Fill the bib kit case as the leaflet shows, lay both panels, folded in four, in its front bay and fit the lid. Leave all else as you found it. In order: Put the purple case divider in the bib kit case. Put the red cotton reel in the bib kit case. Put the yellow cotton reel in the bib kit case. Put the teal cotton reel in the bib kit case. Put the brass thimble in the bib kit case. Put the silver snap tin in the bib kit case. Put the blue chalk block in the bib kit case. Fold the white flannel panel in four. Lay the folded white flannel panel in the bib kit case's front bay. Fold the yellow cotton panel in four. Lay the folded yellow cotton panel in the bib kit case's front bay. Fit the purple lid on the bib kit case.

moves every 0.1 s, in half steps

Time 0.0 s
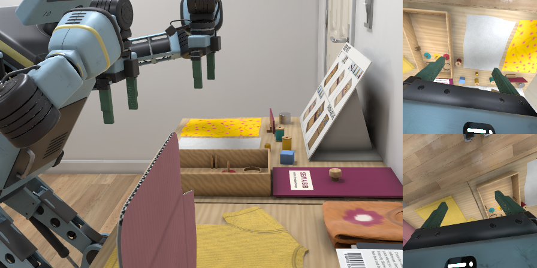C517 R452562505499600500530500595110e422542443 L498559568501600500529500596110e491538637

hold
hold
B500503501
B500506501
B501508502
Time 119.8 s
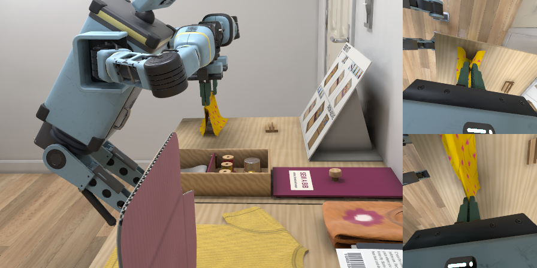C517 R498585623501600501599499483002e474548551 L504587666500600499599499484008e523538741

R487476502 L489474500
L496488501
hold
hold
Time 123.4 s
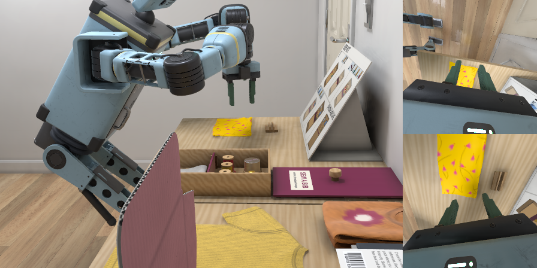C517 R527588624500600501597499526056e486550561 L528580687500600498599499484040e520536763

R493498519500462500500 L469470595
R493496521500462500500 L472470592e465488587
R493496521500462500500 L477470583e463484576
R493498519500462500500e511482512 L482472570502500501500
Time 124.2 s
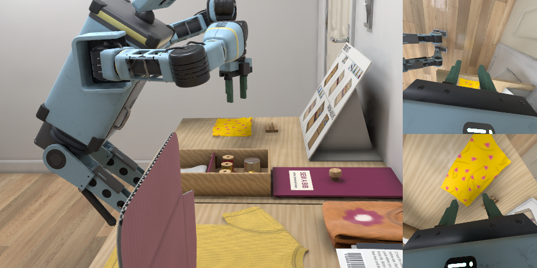C517 R523586633500600501567499574056e489546565 L519570715500600499599499484040e509533789

R493500519500464500500
R493500519500464500500
R493498521500462500500
R493498521500462500500
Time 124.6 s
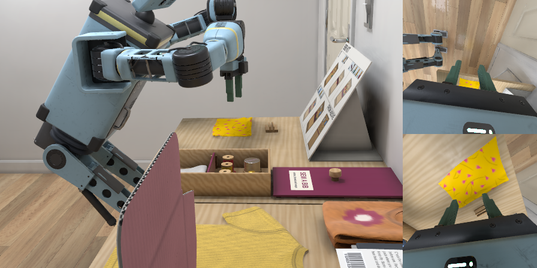C517 R522586637500600501544499590056e491547568 L519570715500600499599500484040e509533789

R493504521500462500500
R494510517500464500500
R497520514500474500500
R499526508500486500500
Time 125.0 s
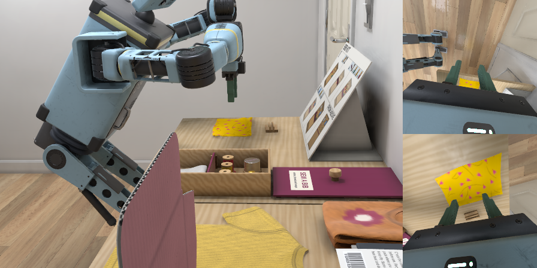C517 R521588641499600501520499598056e493548570 L519570715500600499599500484040e509533789

R499518504499494502500
R499506502
R500500500500500500500
hold
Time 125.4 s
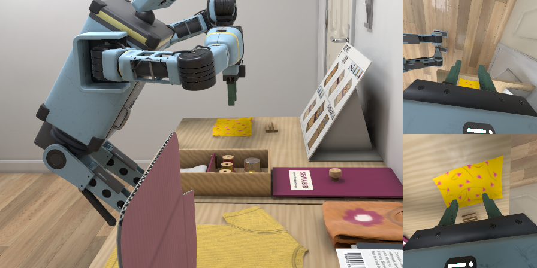C517 R520591641499600500517500599056e494550570 L519570715500600499599500484040e509533789

hold
hold
R504516501500496500500
R506532502500494500500
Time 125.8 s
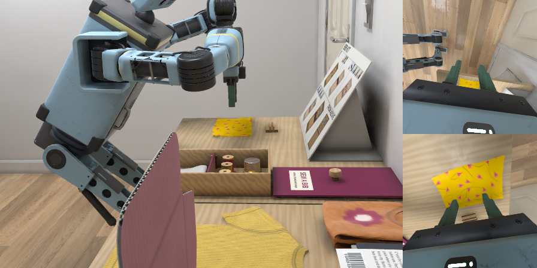C517 R521593641499600500515500599056e493550570 L519570715500600499599500484040e509533789

R506546500500494500500e498518499
R504552499e496518494
R503554499501498498500
R498554499
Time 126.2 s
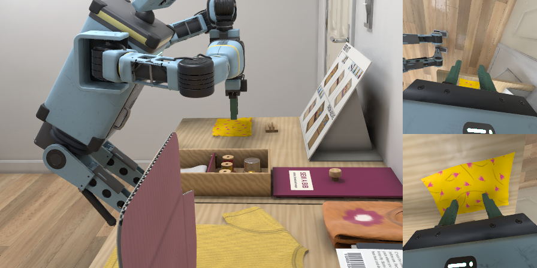C517 R522604641499600500513500599056e493555570 L519570715500600499599500484040e509533789

R498544499
R499534502
R501526503
R502522501
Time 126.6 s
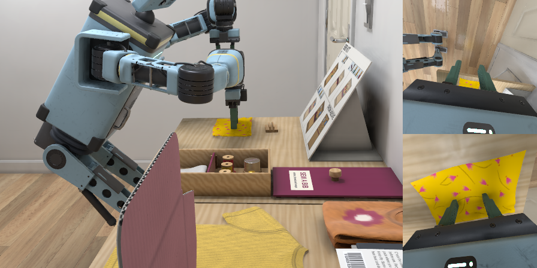C517 R522612642499600500513500599056e492559570 L519570715500600499599500484040e509533789

R500512500
hold
hold
R500506500499500502490
R500506500499500502490
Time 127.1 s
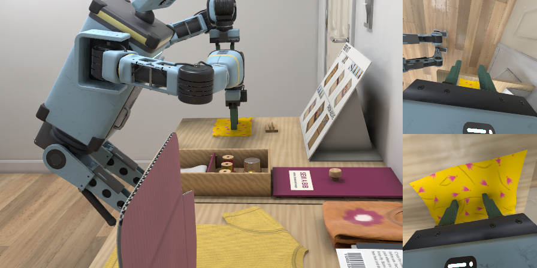C517 R522612642499600500513500599052e493559570 L519570715500600499599500484040e509533789

R500506500500500500490
R499506497500500500490
R499506497500500500490
R500506500500500500490
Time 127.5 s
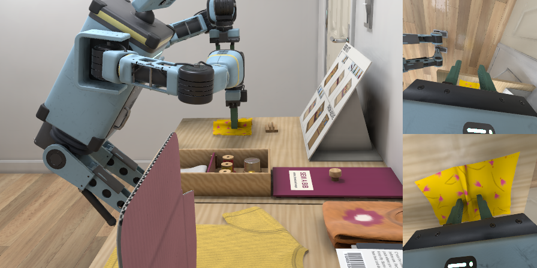C517 R522612641500600500512500599032e492559570 L519570715500600499599500484040e509533789

R500506500500500500490
R500506500499500502490
R498506499499500502490
R498506499500500500491
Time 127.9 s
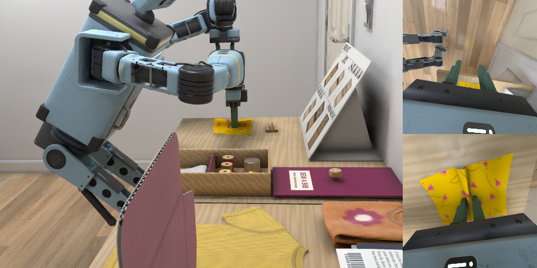C517 R522612642499600500513500599013e493559570 L519570715500600499599500484040e509533789

R498506499502500501493
hold
hold
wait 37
R500504500
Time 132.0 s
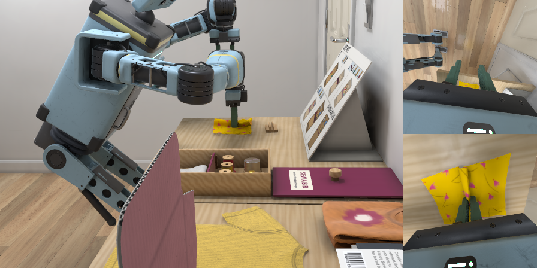C517 R522612642499600501513499599006e492560570 L519570715500600499599500484040e509533789

R500488500
R502466501
R503440499500500500490
R499426497
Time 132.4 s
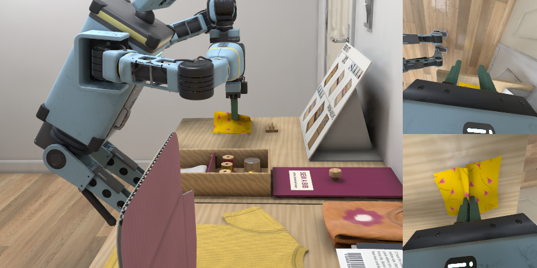C517 R522602641499600501513499599003e493556570 L519570715500600499599500484040e509533789

R498420499
R497418501
R499420504
R499422502e501436504
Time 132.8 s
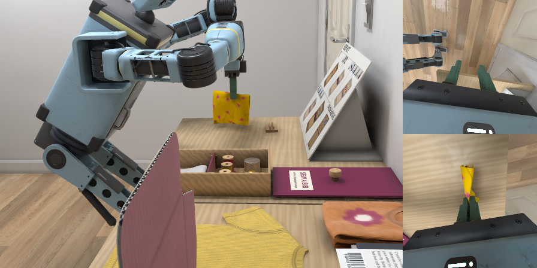C517 R522585642499600501513499599003e494548571 L519570715500600499599500484040e509533789

R490430486498506499500e486430486
R477442464500516500500e473452469 Le501500498
R460468439499526502500
R450488421499532502500
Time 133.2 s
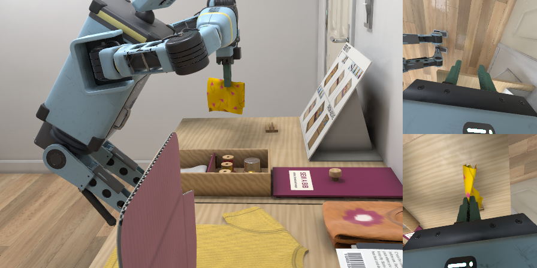C517 R515575632499600500526500596003e488537565 L519570715500600499599500484040e509533789

R444500412500534500500
R443504410500536500500 L500500500
R441502409499536502500e404506430
R442498414499536502500e402502440
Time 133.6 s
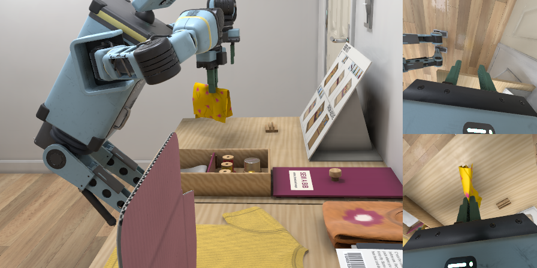C517 R501575610500600501554499584003e464539545 L520570715500600499599500484040e509533789

R443498414499536502500e397510444
R443500414500536500500e390514452
R443500416500534500500e388514463
R442496418499534502500e390512474
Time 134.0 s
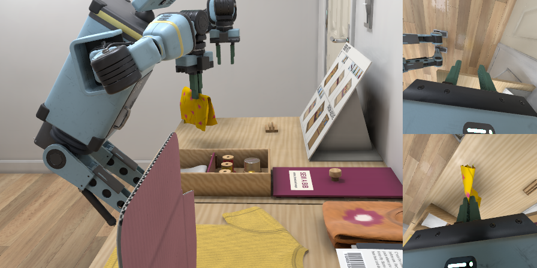C517 R490575594500600502572499570003e446542538 L519570715500600499599500484040e509533789

R445496417499536502500
R445498415500536500500
R443500414499536502500
R442500414497536501500
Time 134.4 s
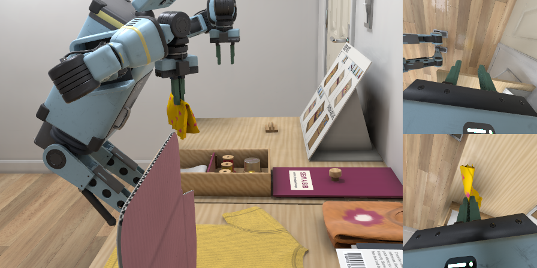C517 R478574576500600502588499548003e420545535 L519570715500600499599500484040e509533789

R442498412498536499500
R443498410500536500500
R440500411499536502500e398494530
R440504413499536502500e402474537
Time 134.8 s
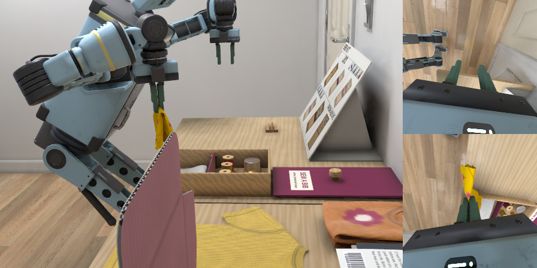C517 R465574556500600502597500522003e397547540 L520570715500600499599500484040e509533789

R442504414498536499500e408458544
R443502416498534499500e422448547
R444504419498534499500e439442546
R448512424500532500500e452460538
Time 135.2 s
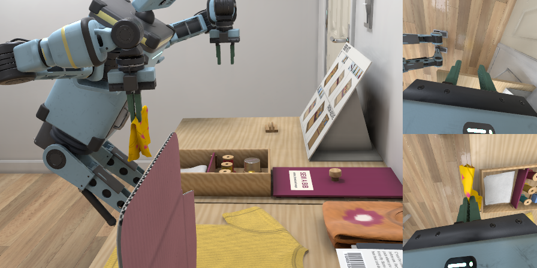C517 R453575538501600501600500497003e379537550 L519570715500600499599500484040e509533789

R459534443500524500500e467484527
R470556464497516501500e477500517
R484556484497508501500e486504510
R493542495e494504504
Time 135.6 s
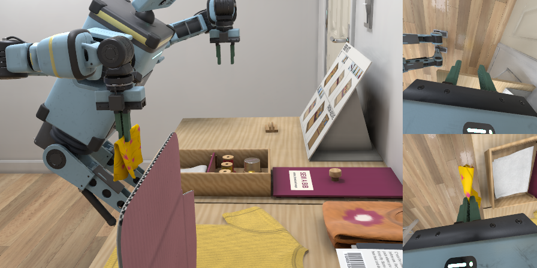C517 R447586531500600501599500487003e374535554 L519570715500600499599500484040e509533789

R500522500e497502501
Re498504499
hold
hold
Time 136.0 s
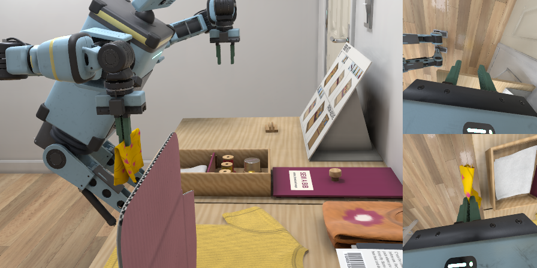C517 R447588531500600501599500487003e374536554 L520570715500600499599500484040e509533789

R500500500
hold
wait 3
R516504497
R534510495
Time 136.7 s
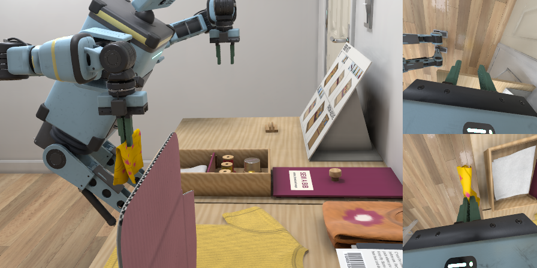C517 R450588531500600501599500487003e375536553 L519570715500600499599500484040e509533789

R553514489500502500500
R564516487
R566520487
R563522490e554518468
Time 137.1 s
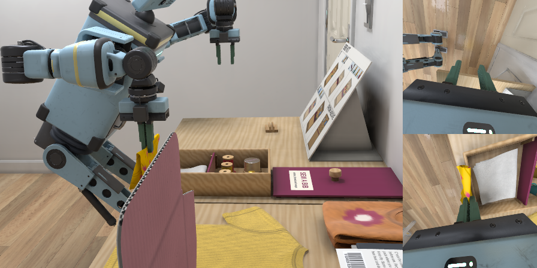C517 R463592528500600501599500486003e386537546 L520570715500600499599500484040e509533789

R558524491
R555526490
R550528490
R549530492
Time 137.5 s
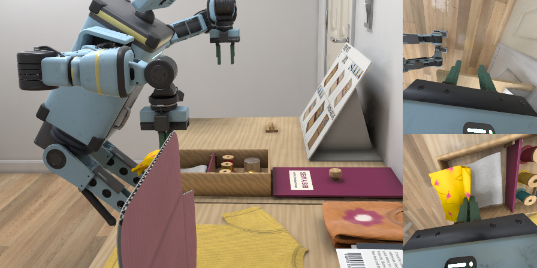C517 R475598526500600501599500486003e398540540 L520570715500600499599500484040e509533789

R549532494
R549530494
R542526494
R538522494
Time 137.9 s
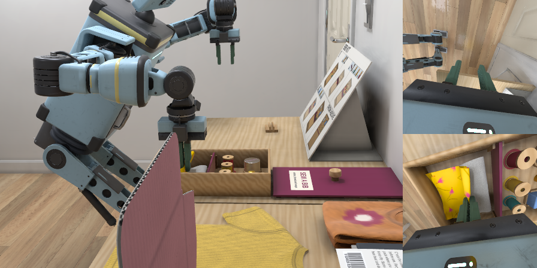C517 R485604525500600501599500486003e408543537 L520570715500600499599500484040e509533789

R534518495
R527514497500500500514
R515508499501500498513
hold
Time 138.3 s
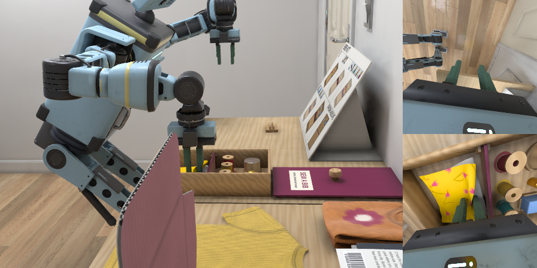C517 R490607524501600501599499486016e413545536 L520570715500600499599500484040e509533789

hold
R500498500
R505486498
R510472497
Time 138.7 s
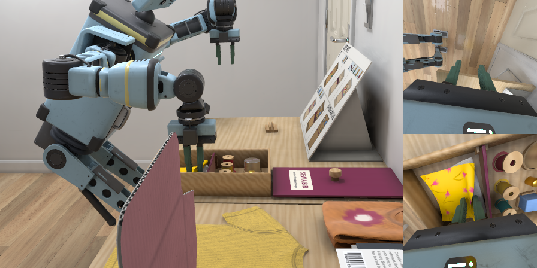C517 R490605524501600501599499486016e413545536 L520570715500600499599500484040e509533789

R511462500
R506456500
R499448497
R492446497
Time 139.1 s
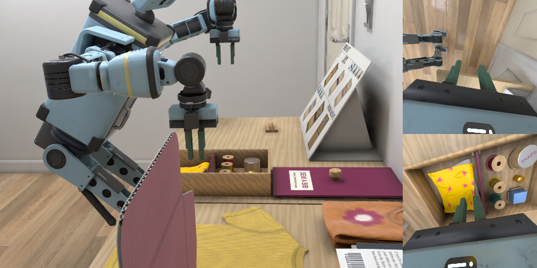C517 R491594524501600501599499486016e415545536 L520570715500600499599500484040e509533789

R492456499
R496470501
R500482500
R503492499
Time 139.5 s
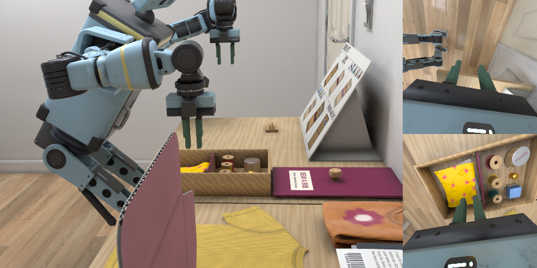C517 R490588524501600501599499486016e414545536 L520570715500600499599500484040e509533789

hold
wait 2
B500499500
B500497500
R500500500 B501494500
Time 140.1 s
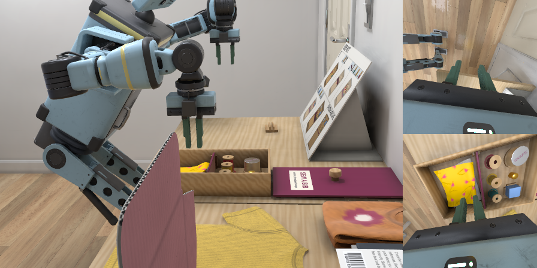C517 R490588523501600501599499486016e414545535 L519570714500600499599500484040e509533788

B501491500
B501488500
B502486500
B502483500
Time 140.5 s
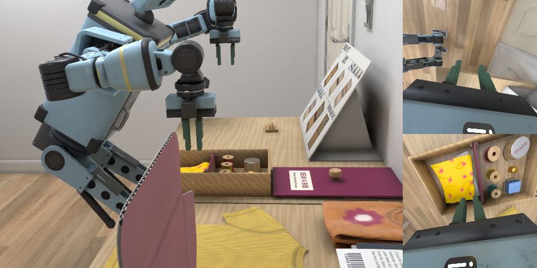C517 R490588518501600501599499486016e415545530 L519570710500600499599500484040e509533783

B502480500
B502477500
B503475500
B503473500
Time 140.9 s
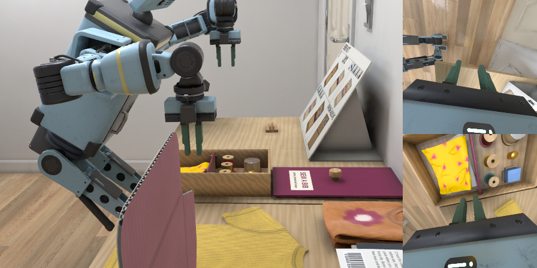C517 R490588509501600501599499486016e414545521 L519570700500600499599500484040e508533774

B503471501
B504469501
B504467500
B504465500
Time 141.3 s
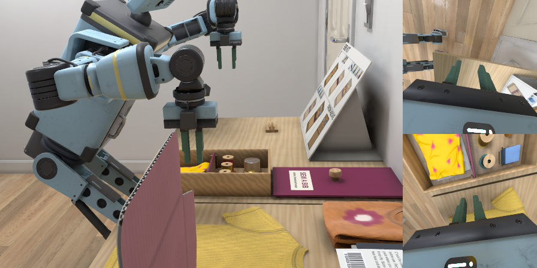C517 R490588495501600501599499486016e415545507 L519570686500600499599500484040e508533760

B504464500
B504463500
B504462500
B504461500
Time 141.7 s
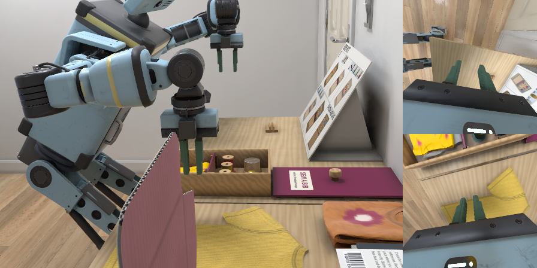C517 R490588479501600501599499486016e415545491 L519570670500600499599500484040e508533744

B504461500
B505460501
B505460501
B504461500
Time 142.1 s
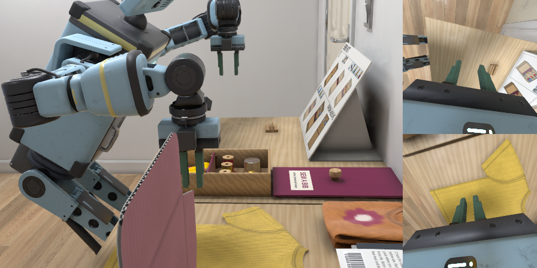C517 R491588462501600501599499486016e415545474 L519570653500600499599500485040e508533727

B504461500
B504462500
B504462500
B504464500
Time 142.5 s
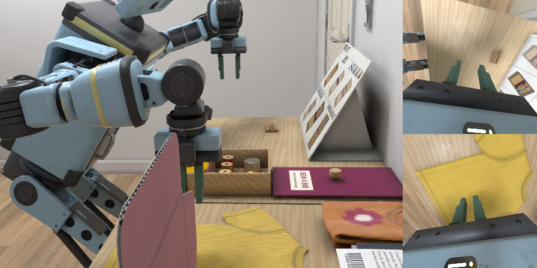C517 R490588445501600501599499486016e415545457 L519570636500600499599500485040e508533710

B504465501
B504467501
B504468500
B504470500
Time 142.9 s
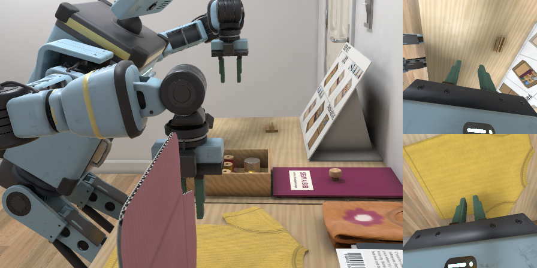C517 R491588430501600501599499487016e415545442 L519570621500600499599500485040e508533695

B503472500
B503474500
B502477500
B502479500
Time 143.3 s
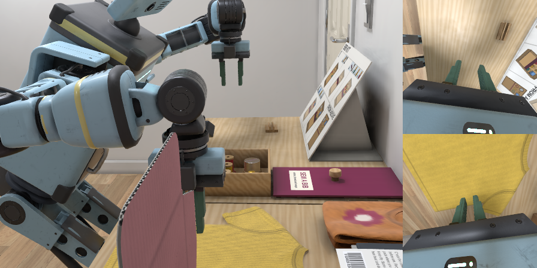C517 R491588418501600501599499487016e415545430 L519570610500600499599500485040e508533684

B502482500
B502485500
B501488500
B501490500
